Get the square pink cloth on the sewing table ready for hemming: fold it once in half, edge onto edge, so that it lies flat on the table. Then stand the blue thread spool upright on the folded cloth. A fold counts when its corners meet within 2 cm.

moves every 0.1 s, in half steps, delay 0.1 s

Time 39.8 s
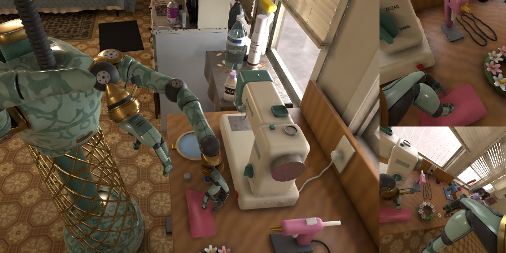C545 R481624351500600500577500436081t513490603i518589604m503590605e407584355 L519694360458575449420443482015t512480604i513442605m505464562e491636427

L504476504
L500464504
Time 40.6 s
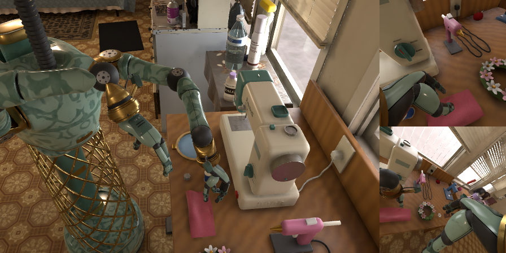C545 R481624350500600500577500436081t513490603i518589604m503590605e407584355 L519683360472583452411459481014t513479604i513441605m505464562e493628430

L482494501509502466500e496492486
L480494501509504466500
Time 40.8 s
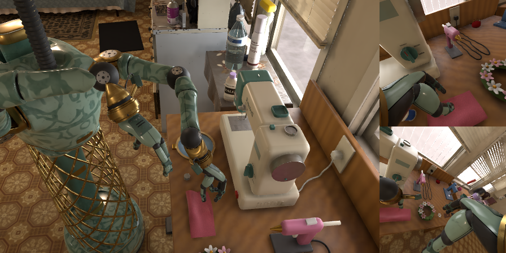C545 R481624350500600500577500436081t513490603i518589604m503590605e407584355 L518682360483587455406472481014t513479604i513441605m505464562e493627430

L482496499507504470500
L488496500503502484500
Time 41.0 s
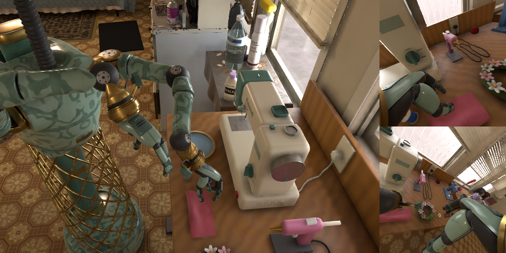C545 R481624350500600500577500436081t513490603i518589604m503590605e407584355 L516682360494590458403485482014t513479604i513441605m505464562e492625429

hold
L498500502
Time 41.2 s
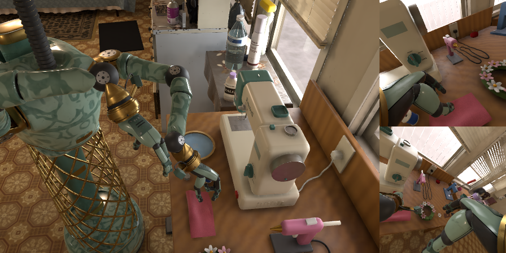C545 R481624350500600500577500436081t513490603i518589604m503590605e407584355 L516682360498591458402490482014t513479604i513441605m505464562e492625428

L498500500500500500500
L494502502
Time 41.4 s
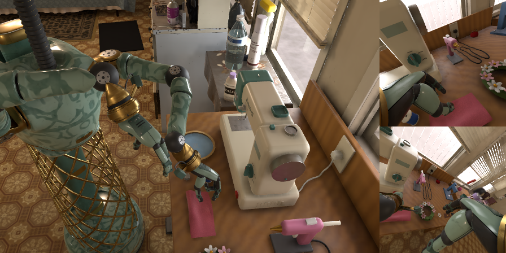C545 R481624350500600500577500436081t513490603i518589604m503590605e407584355 L516682360498591458402489482014t513479604i513441605m505464562e492625428

L482508515
L469516527500500504500
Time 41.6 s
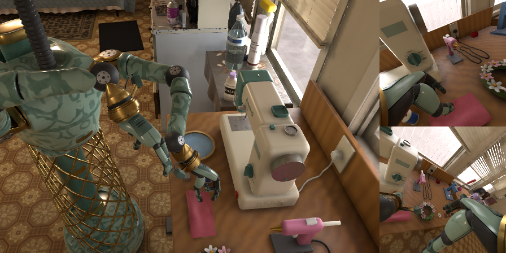C545 R481624350500600500577500436081t513490603i518589604m503590605e407584355 L515682360498591458402490482014t513479604i513441605m505464562e492625428

L457524536498500506500
L449528544498500506500
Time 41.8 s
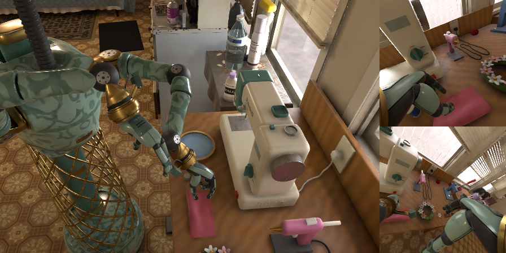C545 R481624350500600500577500436081t513490603i518589604m503590605e407584355 L511684364496591458402488482014t513479604i513441605m505464562e493625430

L447530544500500506500
L449530542500500506500
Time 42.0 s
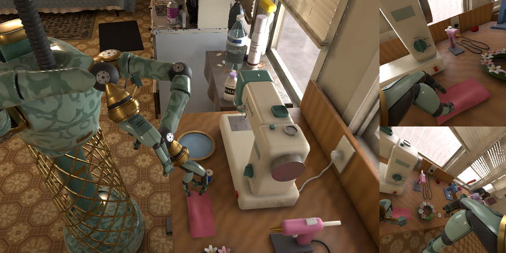C545 R481624351500600500577500436081t513490603i518589604m503590605e407584355 L506688369495590457403486482014t513479604i513441605m505464562e494626434

L463530529
L477532519502500504500
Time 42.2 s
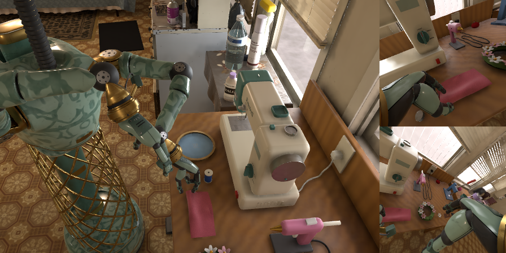C545 R481624351500600500577500436081t513490603i518589604m503590605e407584355 L501691373493590457403484482014t513479604i513441605m505464562e495627436

L486532508
L494530502500500500500
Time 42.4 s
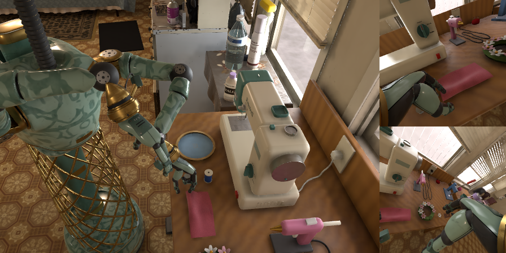C545 R481624350500600500577500436081t513490603i518589604m503590605e407584355 L499695374492590457403483482014t513479604i513441605m505464562e495629437

L498520502
hold
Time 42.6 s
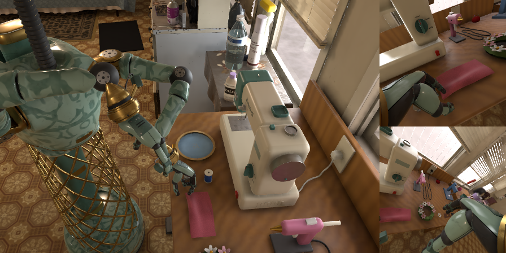C545 R481624350500600500577500436081t513490603i518589604m503590605e407584355 L499698374492590457403483482014t513479604i513441605m505464562e495631436

L498492500
L496478500
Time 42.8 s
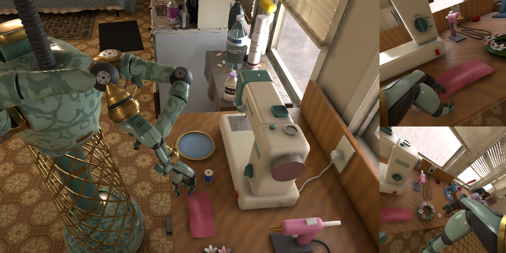C545 R481624350500600500577500436081t513490603i518589604m503590605e407584355 L499698375492590457403483482014t513479604i513441605m505464562e495631436

L496462500e502486506
L498450500e502478512
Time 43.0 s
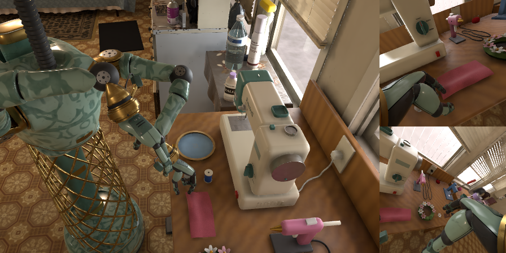C545 R481624350500600500577500436081t513490603i518589604m503590605e407584355 L499695375492590457403483482014t513479604i513441605m505464562e495630436

L498448500e500474506
L498452500e500476506
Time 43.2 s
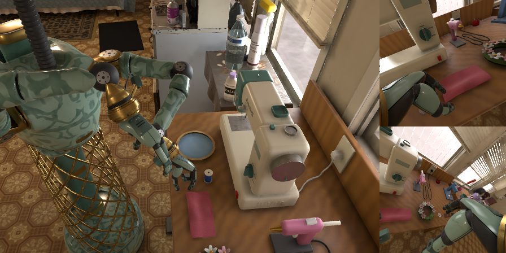C545 R481624350500600500577500436081t513490603i518589604m503590605e407584355 L499689375492590457403483482014t513479604i513441605m505464562e495627438

L496472500
L496492500
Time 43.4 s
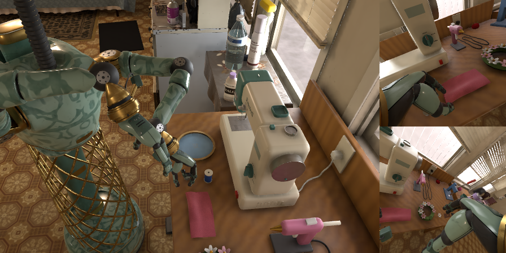C545 R481624351500600500577500436081t513490603i518589604m503590605e407584355 L499684375492590457403483482014t513479604i513441605m505464562e495624439

hold
hold
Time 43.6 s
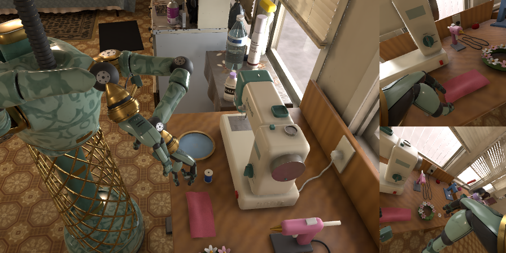C545 R481624350500600500577500436081t513490603i518589604m503590605e407584355 L499684375492590457403483482014t513479604i513441605m505464562e495624439

hold
L498500500
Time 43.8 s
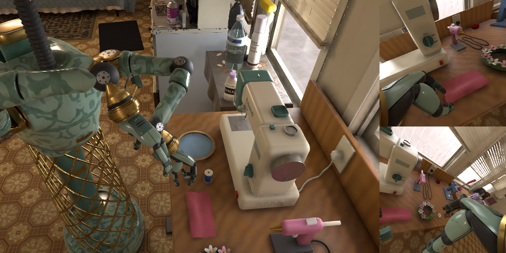C545 R481624350500600500577500436081t513490603i518589604m503590605e407584355 L499684375492590457403483482014t513479604i513441605m505464562e495624439

hold
L498500498
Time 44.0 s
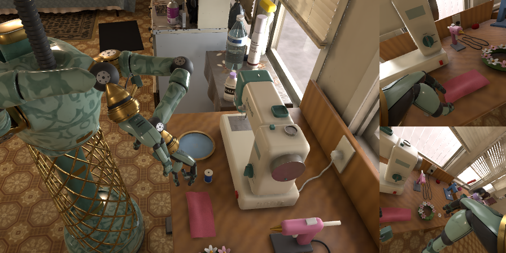C545 R481624350500600500577500436081t513490603i518589604m503590605e407584355 L499684374492590457403483482014t513479604i513441605m505464562e495624439

hold
L498500500
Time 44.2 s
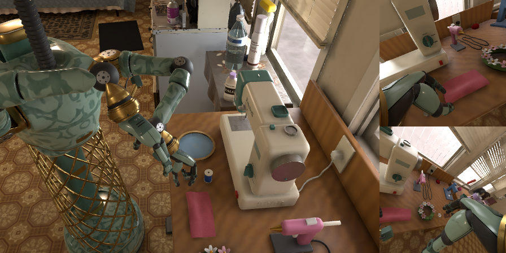C545 R481624351500600500577500436081t513490603i518589604m503590605e407584355 L499684374492590457403483482014t513479604i513441605m505464562e495624439

hold
hold
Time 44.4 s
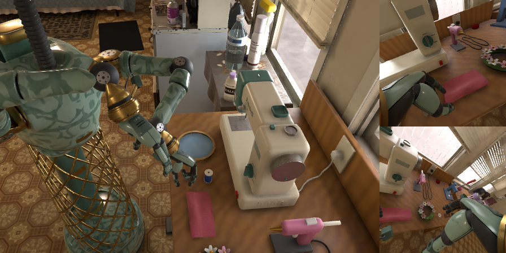C545 R481624350500600500577500436081t513490603i518589604m503590605e407584355 L499684374492590457403483482014t513479604i513441605m505464562e495624439

Lt500504501i500496501m500500504
Lt500513502i500487502m499496519
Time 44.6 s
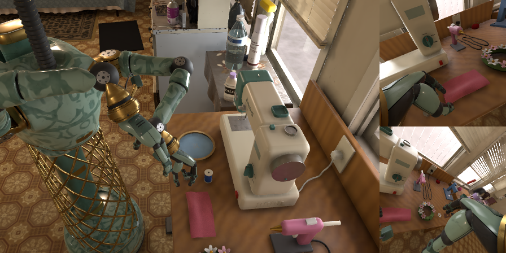C545 R481624350500600500577500436081t513490603i518589604m503590605e407584355 L499684374492590457403483482014t513479604i513441605m505464562e495624439

Lt500523501i503477501m498477537
Lt500527498i506475498m498458538
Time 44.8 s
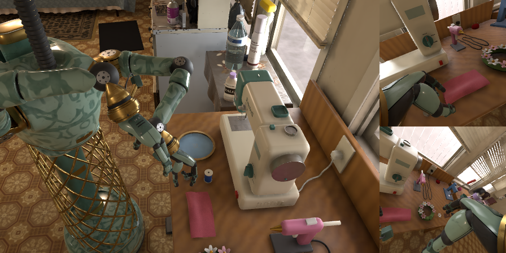C545 R481624350500600500577500436081t513490603i518589604m503590605e407584355 L499684374492590457403483482025t512486606i513433607m505463573e495624439

Lt500520497i505482497m500456524
Li505491497m502465507
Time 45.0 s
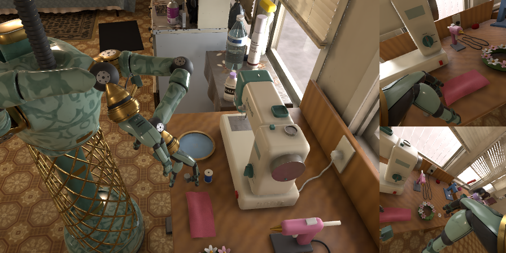C545 R481624350500600500577500436081t513490603i518589604m503590605e407584355 L499684374492590457403483482064t512503605i516417606m503437603e495624439

hold
hold
